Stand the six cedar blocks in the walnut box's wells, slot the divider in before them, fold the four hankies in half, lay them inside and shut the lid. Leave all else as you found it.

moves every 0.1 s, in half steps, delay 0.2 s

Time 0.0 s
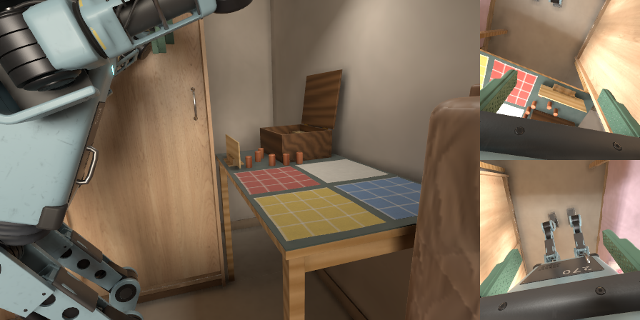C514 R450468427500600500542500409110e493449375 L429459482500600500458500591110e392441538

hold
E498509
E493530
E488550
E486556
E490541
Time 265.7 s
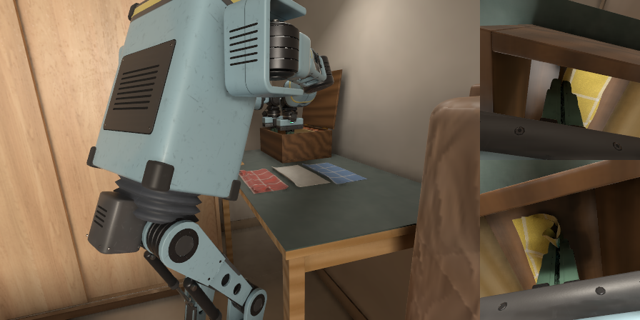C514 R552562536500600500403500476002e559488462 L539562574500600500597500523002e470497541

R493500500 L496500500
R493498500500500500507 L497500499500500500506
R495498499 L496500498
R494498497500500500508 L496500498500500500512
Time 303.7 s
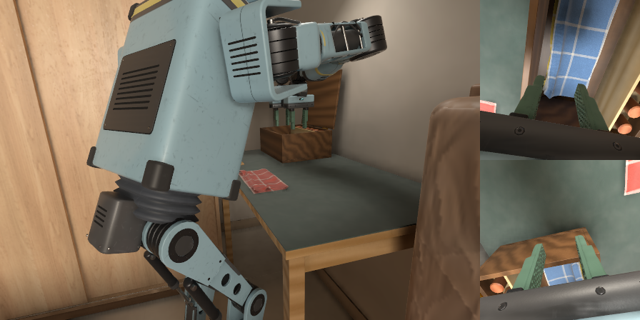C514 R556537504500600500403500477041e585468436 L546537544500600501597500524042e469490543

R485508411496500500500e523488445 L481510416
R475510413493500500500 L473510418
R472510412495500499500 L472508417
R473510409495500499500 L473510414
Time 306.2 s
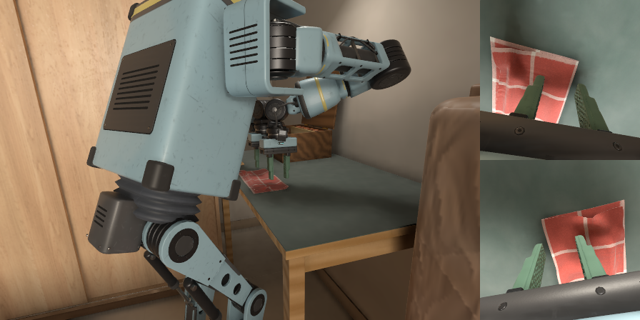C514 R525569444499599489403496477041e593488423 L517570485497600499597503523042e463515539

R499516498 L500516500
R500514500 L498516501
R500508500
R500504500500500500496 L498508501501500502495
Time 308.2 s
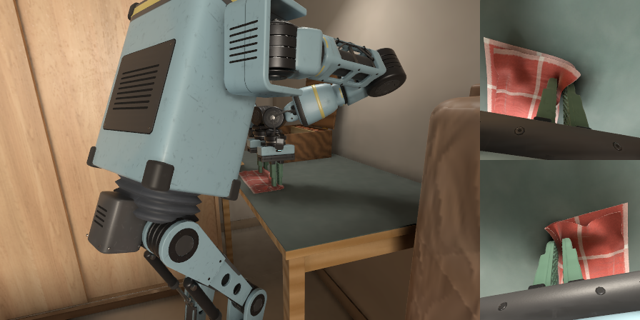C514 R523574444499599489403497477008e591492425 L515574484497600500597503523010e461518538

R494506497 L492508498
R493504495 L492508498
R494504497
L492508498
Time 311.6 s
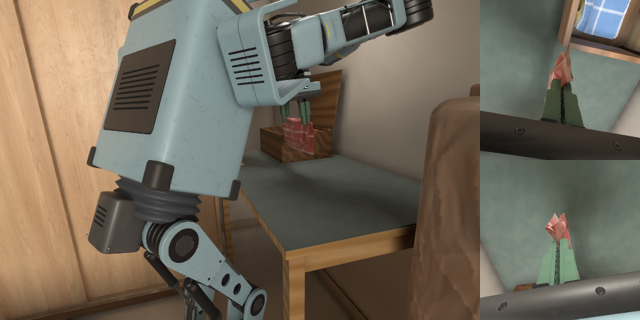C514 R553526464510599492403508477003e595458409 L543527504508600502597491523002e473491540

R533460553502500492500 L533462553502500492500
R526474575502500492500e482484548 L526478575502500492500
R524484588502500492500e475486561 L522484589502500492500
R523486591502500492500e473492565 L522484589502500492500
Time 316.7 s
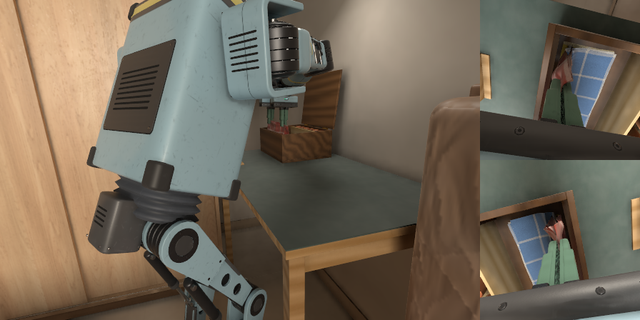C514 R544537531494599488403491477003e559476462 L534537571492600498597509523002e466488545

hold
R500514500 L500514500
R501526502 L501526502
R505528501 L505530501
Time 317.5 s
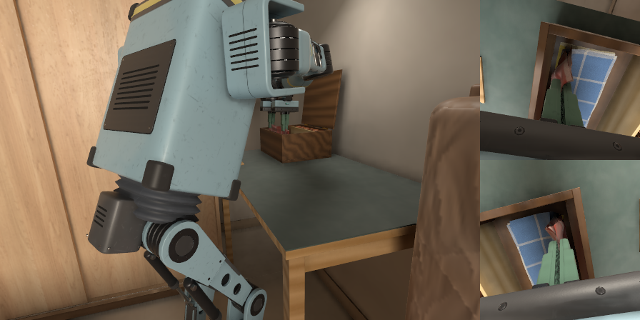C514 R545542531495599488403492477003e559479462 L535543571493600498597508523002e467490544

R514522504500500496500 L515520503501500497500
R515522505501500495500 L516520504501500495500
R516522504502500492500 L517522506502500492500
R521524504502500492500 L522524506502500492500
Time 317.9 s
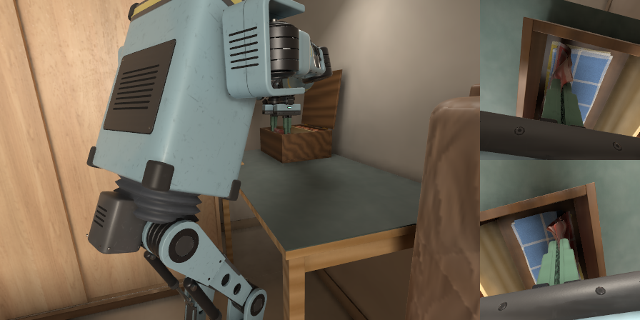C514 R548547532498599489403495477003e558481462 L538547572495600499597505523002e470492542

R521526504502498492500 L524526505502500492500
R521524504502500492500 L525524506502500492500
R521522504502500492500 L521522508502500492500
R519520505502500492500 L519518505502500492500
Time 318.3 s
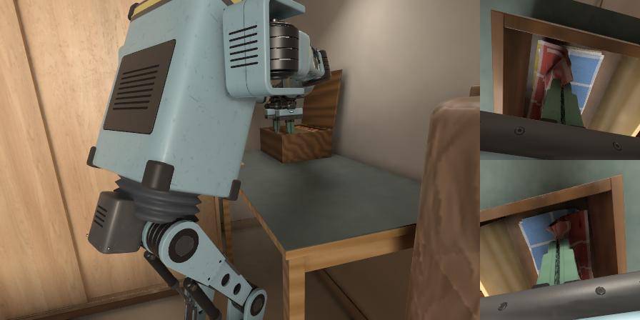C514 R553552533503599490403501476003e558483463 L543553573501600500597499523002e473494540

R519516505502500492500 L519516505502500492500
R520514507502500492500 L521514504504500491500
R521514504502500492500 L519514505504500491500
R521514504502500492500 L519514505502500492500
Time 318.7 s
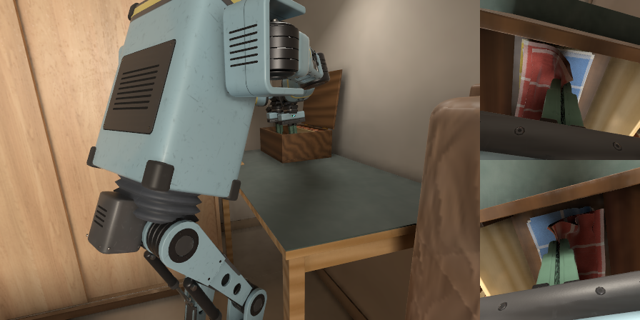C514 R557556534509599492403507477003e556485463 L547556574507600502597493523002e476495537

R519512505502500492500 L519512505502500492500
R511508503501500495500 L514508504501500495500
R503502501
hold
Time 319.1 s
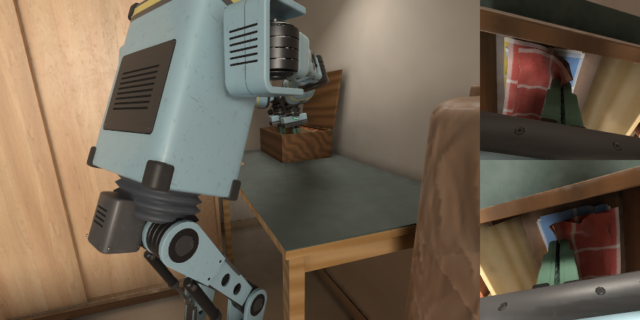C514 R561558535515599493404513477003e555487464 L551559575513599504597487523002e478496535

hold
hold
R503500501499500498506 L503498501501500497514
R506498503501500497511 L505496501501500497512
R506498503 L505498501
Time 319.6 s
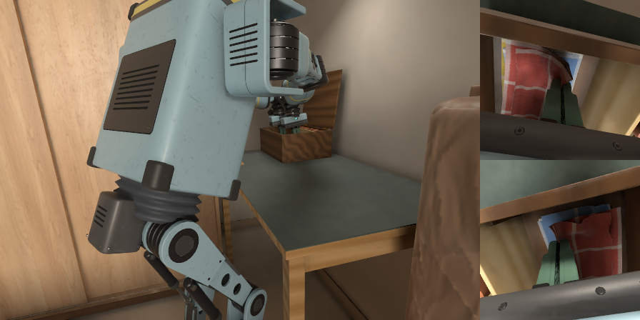C514 R561558535516599493404514477003e555487464 L551559576513599504596486523002e478496534

R508498502501500497507 L507496500501500497507
R508500502 L509496499
R508498502501500497507 L506498503501500497509
R508498502 L510498501
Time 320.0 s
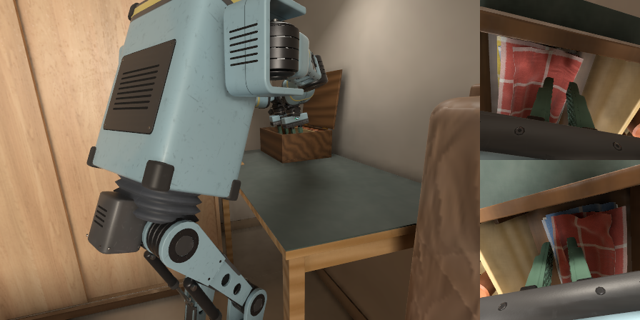C514 R563558536518598494404516477021e555487464 L553558576515599504596484523021e479496534

R510496501501500497500 L508498502501500497500
L507496500
R503492501 L501492502
R497472499503500501500 L499468498
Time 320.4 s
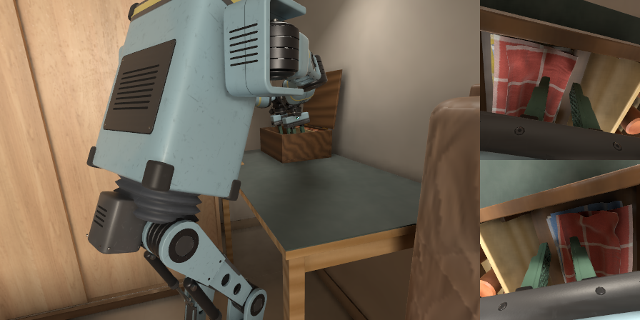C514 R565558536519598494404517477028e554487464 L555558576517598504596483522028e481495532

R492448498504500500500 L495446499
R489436497504500500500 L490436499
R489438497504498500500 L490438499499500498500e471474529
R490438499504498500500e515452489 L492438498
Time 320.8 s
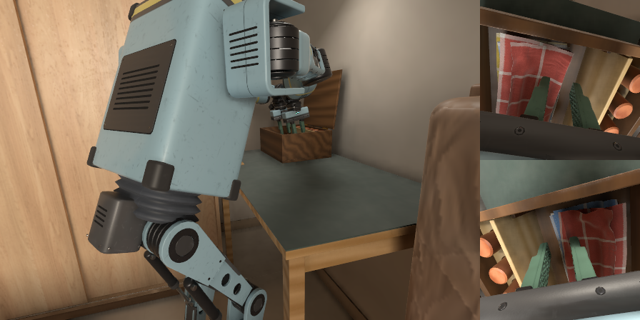C514 R564550536519598496404518477028e558483463 L554550576517598505596482522028e478493536

R493442500504500500500 L491442496499500498500
R495464499 L494464497
R499488498 L497488499
L502500499500500500500
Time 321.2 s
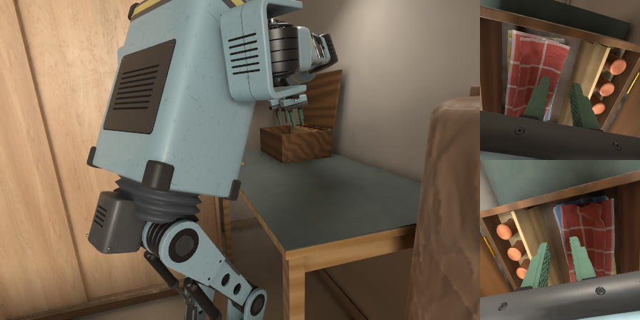C514 R562537536520598500405519477028e561473460 L552537575519598504596481523028e472488541

R501500502
hold
hold
hold
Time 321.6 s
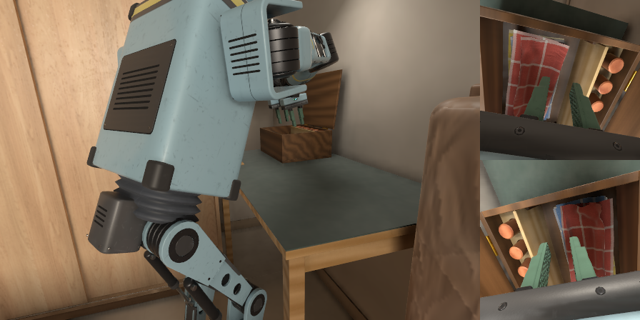C514 R562537536520598499404519477028e561472460 L552537575519598505596481523028e471488542

R515456498503500494503 L503458501502500496500
R529412494505498488500 L504414500502500492500
R534390491506498487495 L503394498503500489500
R532400491505500485500 L501404495501500490500
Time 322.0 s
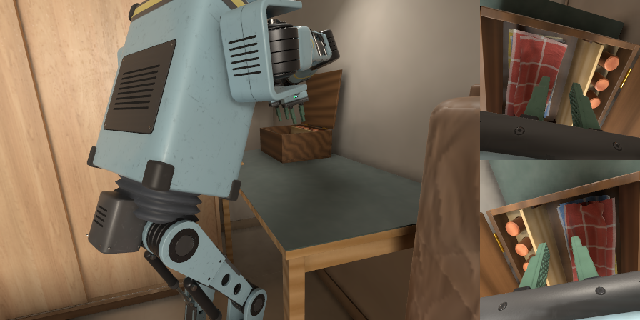C514 R564531536523597501405522478031e562470460 L553531576520598505595479522028e471487542

R535400496507500484500 L503402498503500489500
R537402499505498485500 L504402500503500489500e490452503
R539414500505500485500 L503410501502500487500e489454504
R540428502505500488500 L503418501504500486500
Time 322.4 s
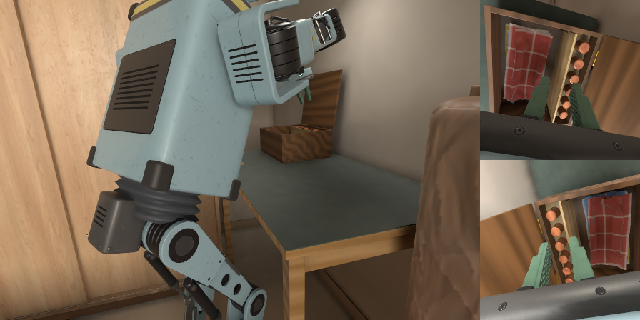C514 R571509534533594506408534478026e564457455 L553509575528596507593471522028e468478544

R543434503505500488500 L505422504504500486500
R544434504504500486500 L507422505503500485500
R546434503505500485500 L505422501503500485500
R543434503505498485500 L504422500504500486500
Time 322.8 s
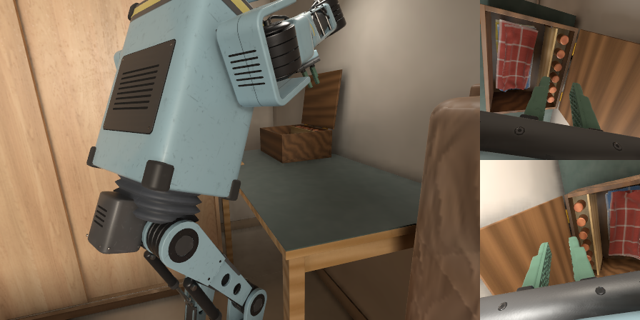C514 R580493534542590509412543479026e563450453 L554491575538592509590461521028e466469545

R545434502504498486500 L504418500504500486500
R543438503504500486500 L506420499504500486500
R542464505503500489500 L504430500504500486500
R539490507502500492500 L503444501504500486500
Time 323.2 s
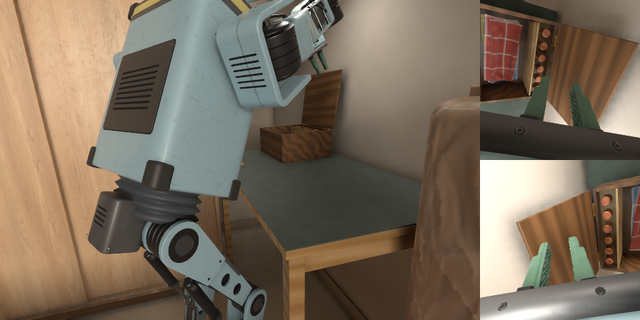C514 R590478535550585512417552480026e560445452 L555474575547587511585451520028e465462544

R538506510501500495500 L503450501502500487500
R536506509 L503452501503500489500
R524504505501500497500 L503470501
L500490500501500497500
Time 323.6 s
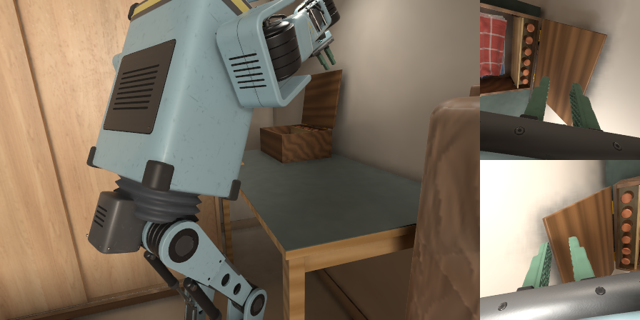C514 R598476537555583513420556481026e558446454 L556462575556582513580443519028e464457543

L500498500
hold
hold
R504506500
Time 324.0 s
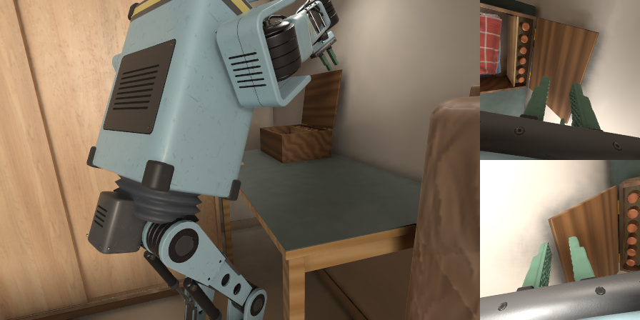C514 R600476537556582514420557481026e558447455 L556459575557581514579441519028e464456543

R508514502
R511520503
R511520503
R511518503
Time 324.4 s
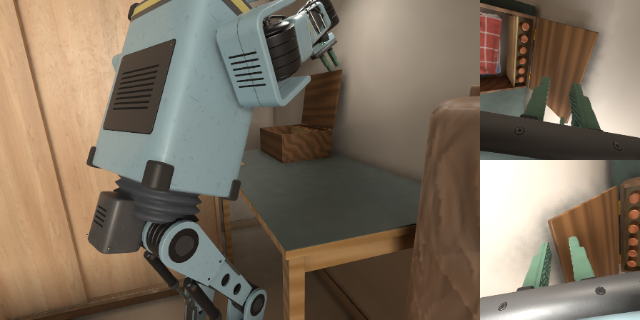C514 R601478537556582514420557481026e558448455 L556459575557581514579441519028e464456543

R510516501
R510516501
R507516500
R497510499
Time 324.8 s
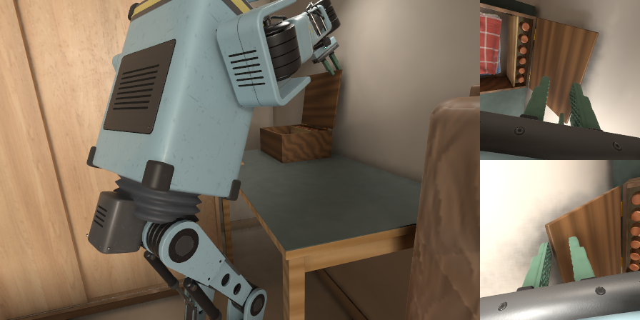C514 R603482538556582514420557481026e559450455 L556459575557581514579441519028e464456543

R487506498
R482504497501500497500
R481504495
R477502493
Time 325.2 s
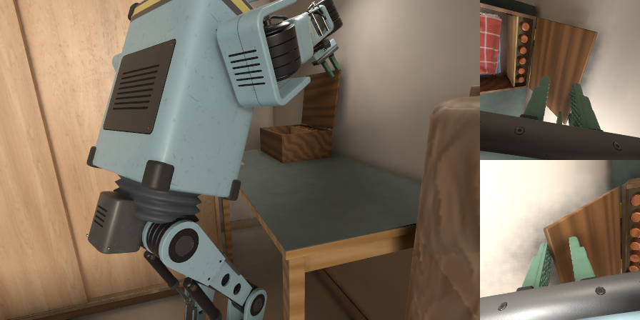C514 R602484537556582514421558481026e561451455 L556459575557581514579441519028e464456543

R473500493502500499500
R470500492501500497500
R470498492
R471492494501500497500
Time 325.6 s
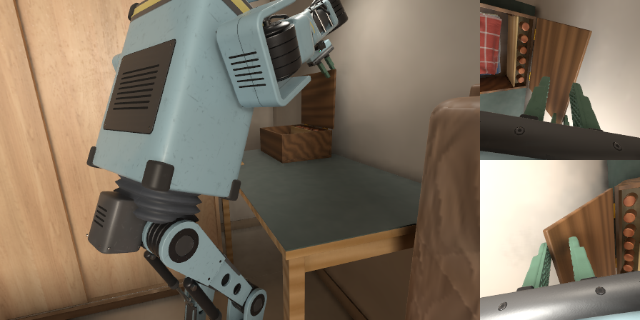C514 R597484536558580514422559481026e563448452 L556459575557581514579441519028e464456543

R472484496
R471482494501500497500
R471484494
R465496492501500497500
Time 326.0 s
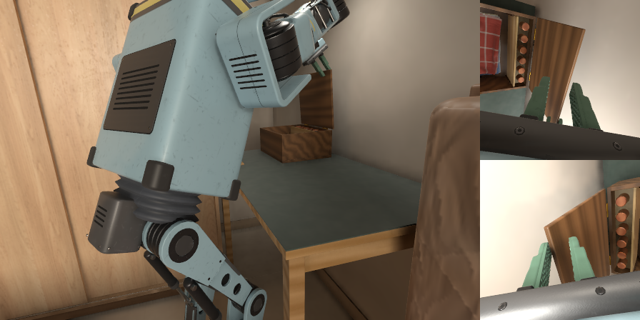C514 R591482535559579515423561481026e563445450 L556459575557581514579441519028e464456543

R460510491500500496500
R456516489500500496500e496486493
R456516489501500497500e494486497
R471510494
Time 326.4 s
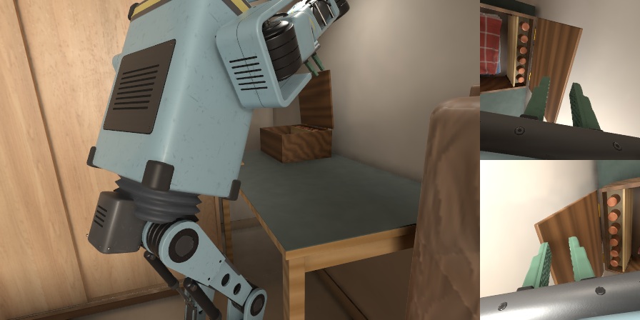C514 R583482533561578515425563482026e563442449 L556459575557581514579441519028e464456543

hold
R500498500
hold
R503498501
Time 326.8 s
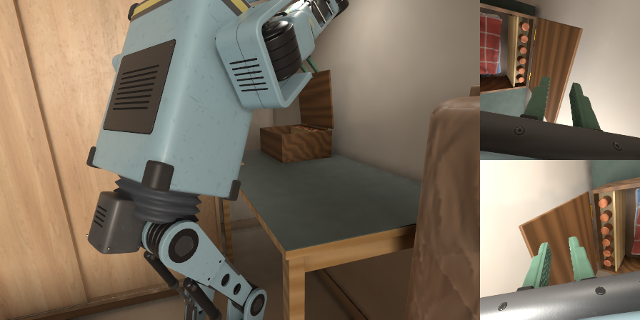C514 R578484532562577515425564482026e562440448 L556459575557581514579441519028e464456543

R518484503497500511500
R533472509496500521500
R543466510495502526500
R541474511494500525500
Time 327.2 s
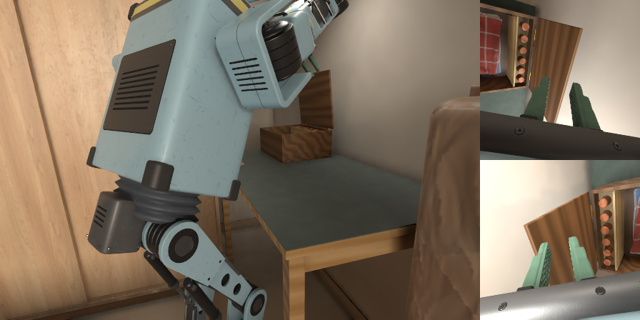C514 R581481532558580514422560481026e562441448 L556459575557581514579441519028e464456543

R530494508496500514500
R517518506
R514528504500500500500
R515528503
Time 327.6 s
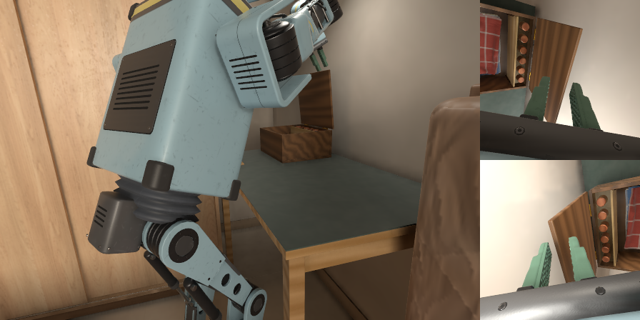C514 R588478534546588511414547480026e560444452 L556459575557581514579441519028e464456543

R515528503
R514526504
R508516502
hold
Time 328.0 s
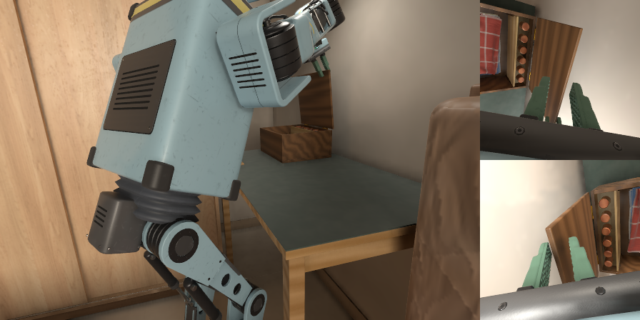C514 R591484535546588511414547480026e561447452 L556459575557581514579441519028e464456543

hold
hold
R486502496
R474502495
R468502493501500497500
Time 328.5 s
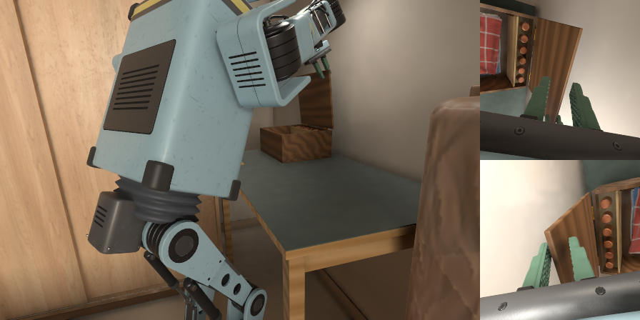C514 R592485535546588511414548480026e562448452 L556459575557581514579441519028e464456543

R468504493
R465508492501500497500
R462510490501500497500
R461512488500500496500
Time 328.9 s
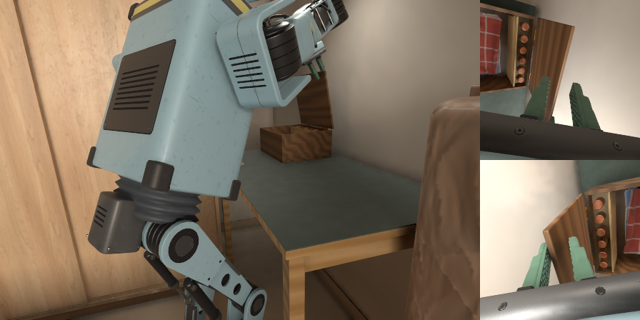C514 R585486533547587512415549480026e563446450 L556459575557581514579441519028e464456543

R461512488500500496500
R459516489501500497500
R459520489502500496500
R460522491
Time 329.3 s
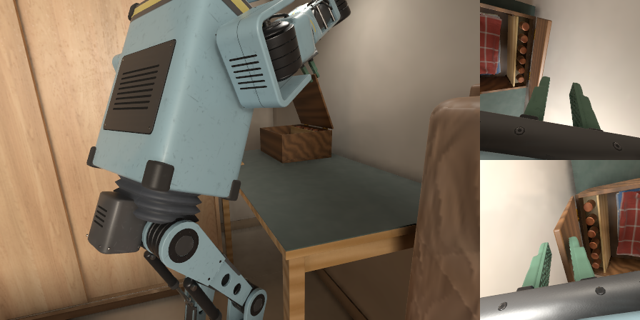C514 R577489531550586512417552480026e564444449 L556459575557581514579441519028e464456543

R461522493500500496500
R460526491500500496500
R456530489501500495500
R456534489
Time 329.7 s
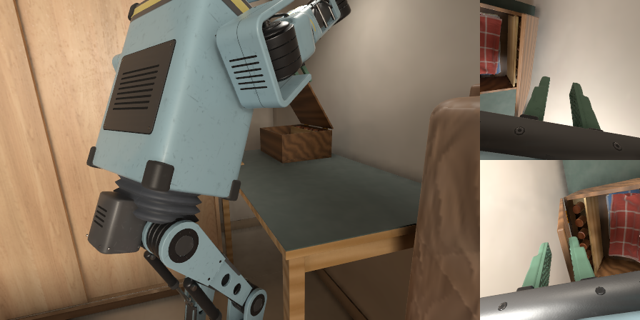C514 R568493529552584513418554480026e563444449 L556459575557581514579441519028e464456543

R457534490501500497500
R460534491501500495500
R463534492e484500512
R463536492500500496500 Le496494500
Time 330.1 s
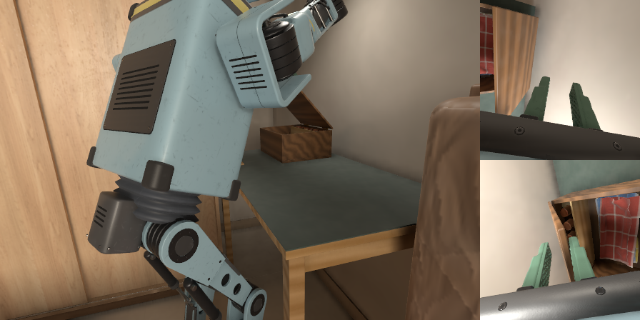C514 R559500527555582514420557481026e562444450 L556459575557581514579441519028e464456543

R465538492500500496500
R468542493501500495500
R473544493501500495500
R473544493501500495500
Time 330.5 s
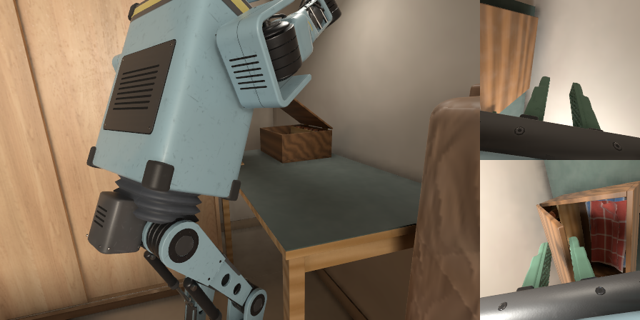C514 R551508525558580514422560481026e558445454 L556459575557581514579441519028e464455543

R475544494501500495500
R481538495502500492500
R486532496502500492500
R487528498502500492500
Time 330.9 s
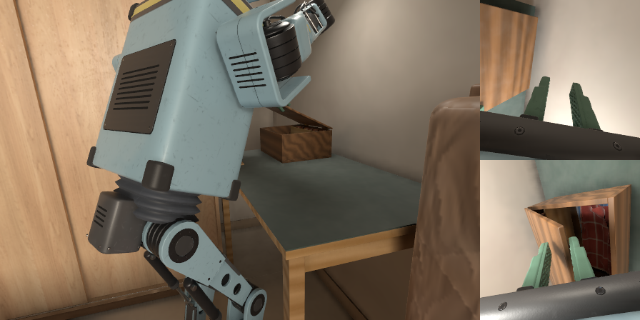C514 R545518524562577515425564482026e555449457 L556459575557581514579441519028e464455543

R488528500503500494500
R487528498501500495500
R489526497500500493500e491522512
R493516500e494520510
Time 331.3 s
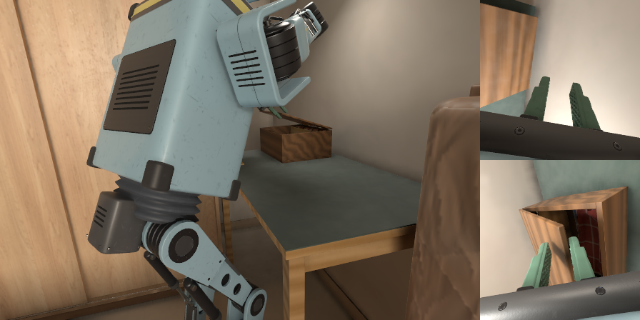C514 R542524523566573516429568483026e552452461 L556459575557581514579441519028e464455543

hold
R500498500
hold
R502500499
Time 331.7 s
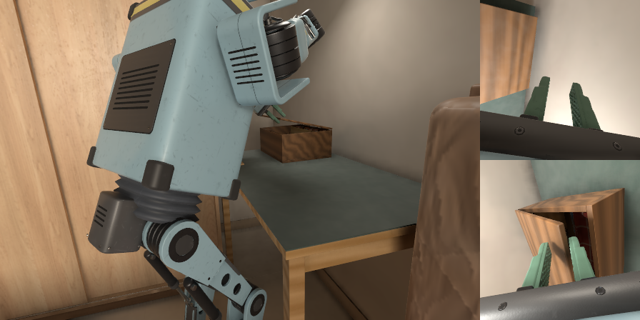C514 R541528523569571517431571483026e550456463 L556459575557581514579441519028e464455543

R499508498501500497500
R496516498501500495500e501522506
R495520499503500494500e501528509
R495520499503500494500e498528508
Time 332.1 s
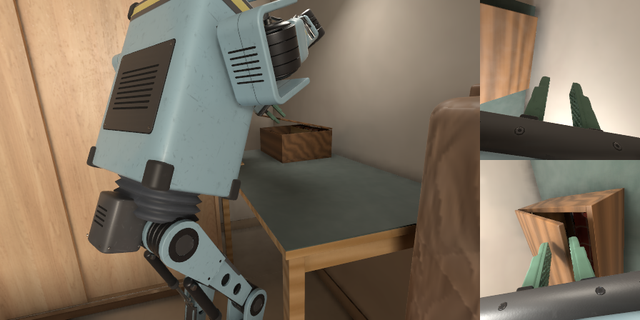C514 R541528523569570517432571483026e550456463 L556459575557581514579441519028e464455543

R494518497500500493500e494528510
R492522498501500495500e498532508
R495522499501500495500e495526507
R496520500503500494500e493528509
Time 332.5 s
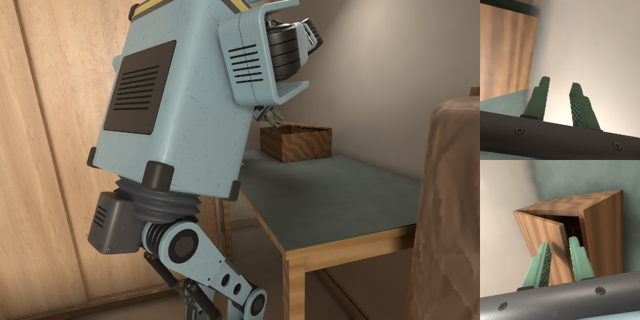C514 R539533522572567518435574484026e550462465 L556459575557581514579441519028e464455543

R496524500502500492500e493532509
R496522500500500493500e495534507
R497518499501500495500e498526504
R497514499502500496500e499524503
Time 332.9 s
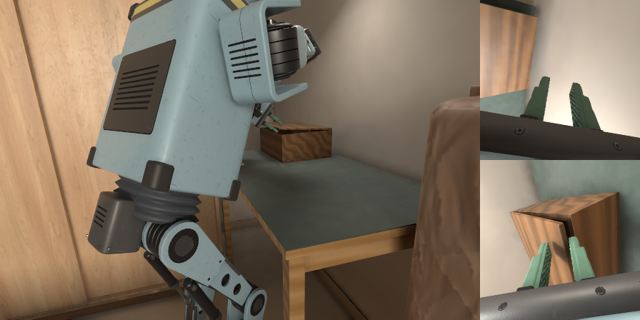C514 R538538522575563519439578485026e549469466 L556459575557581514579441519028e464455543

R500510500501500495500e501524502
R499512498e501522502
R500508500501500497500e497512502
R499510498502500496500
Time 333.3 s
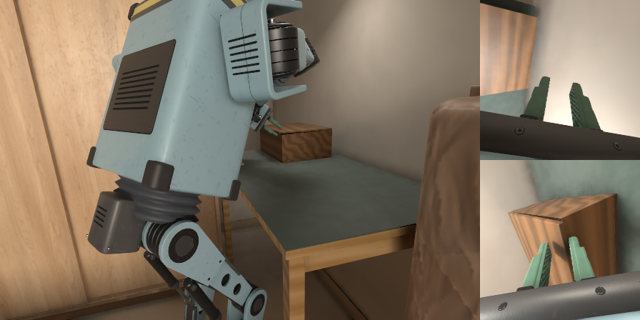C514 R538541522578560519442580486026e548475467 L556459575557581514579441519028e464455543

hold
hold
hold
hold
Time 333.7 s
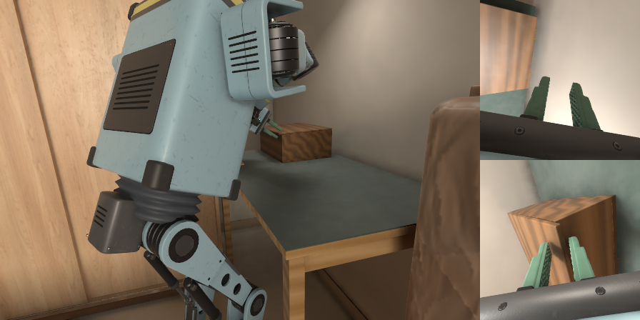C514 R538543522579558520444582487026e548477467 L556459575557581514579441519028e464455543

R492496498500500500516e500506500 L500500500500500500540
R484490496e498510501 L500500500500500500540
R481486495e497510502 L500500500500500500540
R481484491498500501528e498502501 L500500500500500500540
